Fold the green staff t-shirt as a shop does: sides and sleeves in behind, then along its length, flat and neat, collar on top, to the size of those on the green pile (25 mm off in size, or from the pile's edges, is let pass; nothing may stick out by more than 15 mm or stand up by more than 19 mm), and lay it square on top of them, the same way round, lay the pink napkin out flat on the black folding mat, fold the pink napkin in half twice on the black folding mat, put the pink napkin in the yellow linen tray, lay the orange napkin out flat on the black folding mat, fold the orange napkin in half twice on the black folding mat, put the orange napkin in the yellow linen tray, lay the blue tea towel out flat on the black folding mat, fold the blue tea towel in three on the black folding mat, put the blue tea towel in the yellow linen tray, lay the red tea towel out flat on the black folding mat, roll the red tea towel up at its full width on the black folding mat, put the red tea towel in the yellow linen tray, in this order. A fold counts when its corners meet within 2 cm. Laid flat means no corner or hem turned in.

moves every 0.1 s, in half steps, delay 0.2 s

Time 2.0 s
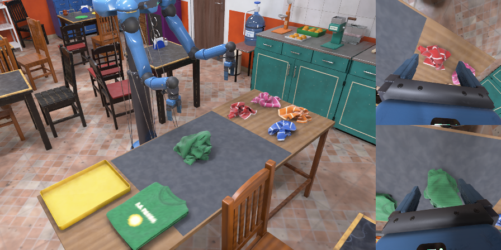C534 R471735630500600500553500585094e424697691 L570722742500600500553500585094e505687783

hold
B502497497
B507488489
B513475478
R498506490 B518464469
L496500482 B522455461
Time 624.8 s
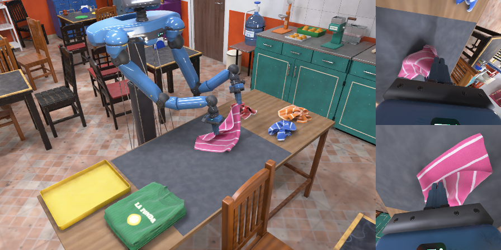C534 R537763619516598490419519555002e451715647 L578735663517585450556450434002e508731718

R461436453492506488500 L477468456498498498500
R463438453494508488500 L477468458498498498500
R465438453494508488500 L479468460498500498500
R465442453492506490500 L481468460498500498500
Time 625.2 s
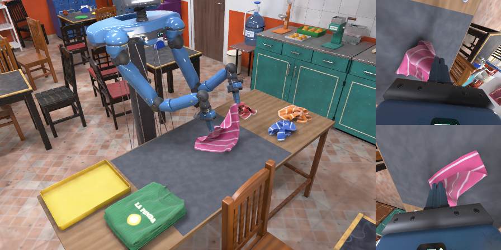C534 R528750610525595484424530558002e443721645 L574729654519585450556449434002e509730713

R465446453492506490500 L479470460498500498500
R467452455496506490500 L479472460498500498500
R465452457498504492500 L477470460498500498500
R463448455496502492500 L475470456498500498500
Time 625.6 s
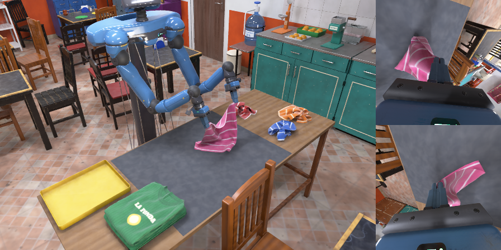C534 R520737599533592477430540560002e438723642 L569722645520584449555447435002e510728708

R461444451496502492500 L475468452498500498500
R461444447498504492500 L473464450498500498500
R461444443498504492500 L471462448496500498500
R461444441496502494500 L469464447
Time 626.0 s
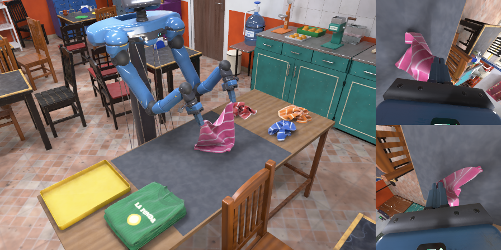C534 R512725590538589475434546560002e436723637 L563715635522583448554446436002e510725701

R463444443496502494500 L469464449498500498500
R465448449498504492500 L471466452498500498500
R467450451498504492500 L473468454498500498500
R471456456496502492500 L475470458498502498500
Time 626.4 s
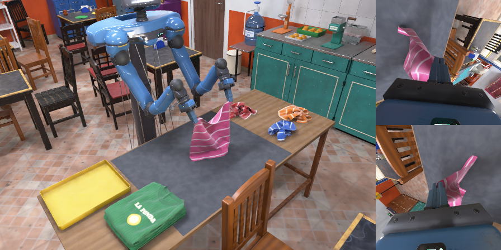C534 R503713577543586472438550561002e435720628 L557707623523581447553444437002e510721693

R475460460496502492500 L475474462496502498500
R479466466498504492500 L481478466496500498500
R482470472498504492500 L484482472
R488480480496504492500 L488486482498500498500
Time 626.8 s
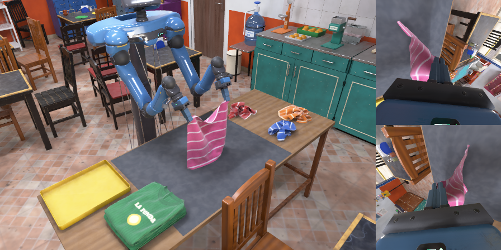C534 R496703567547583469443555561002e433717621 L551701614524580445552442438002e508717685

R492486488496502492500 L494492490
L496496496498500498500
hold
hold
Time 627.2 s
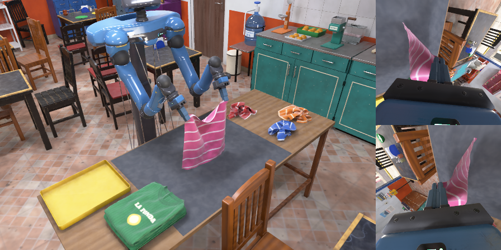C534 R493698562552579466448560561002e432716618 L548698609525579444552440438002e507715682

hold
R500500500 L500498500
hold
hold
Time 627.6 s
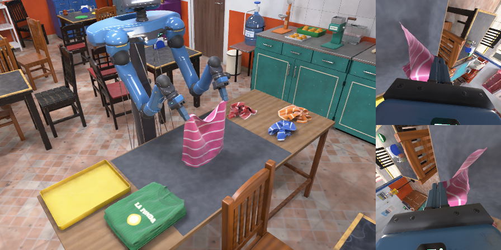C534 R493698562552579466448560561002e431716618 L548698609526579444551440439002e507716682

hold
hold
hold
hold
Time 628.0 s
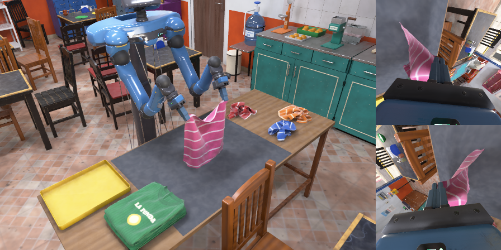C534 R493698562552579466448560561002e431716618 L548698609526579444551440439002e507716682

hold
hold
hold
hold
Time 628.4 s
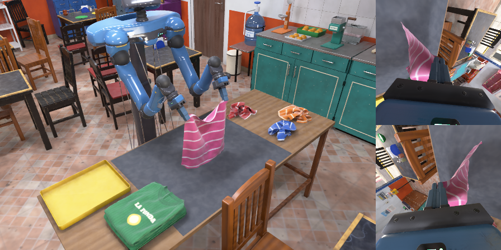C534 R493698562552579466448560561002e431716618 L548698609526579444551440439002e507716682

hold
hold
hold
hold
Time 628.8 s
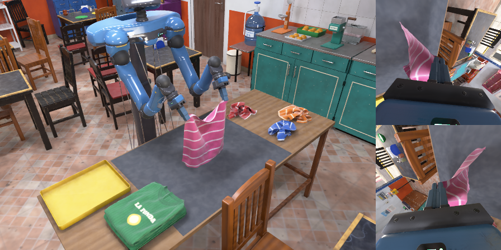C534 R493698562552579466448560561002e431716618 L548698609526579444551440439002e507716682

R496498498 L502498502
R494496496498500498500 L504496504498500498500
R490492494 L508494506
R488492494 L510492508
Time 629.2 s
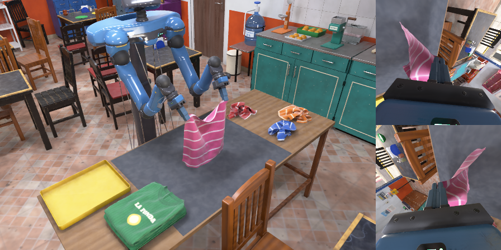C534 R493698562552579466448560561002e431716618 L548698609526579444551440439002e507716682

R488492492498500498500 L510490510498500498500
R490494492 L510490510
R492494494498500498500 L508494508498500500500
R494494494 L506496506498500500500
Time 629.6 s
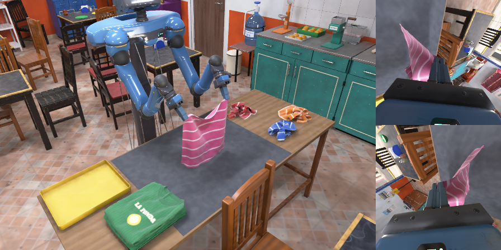C534 R491697560553577465449562560002e430716617 L550696611527578443550438440002e508715683

hold
hold
hold
hold
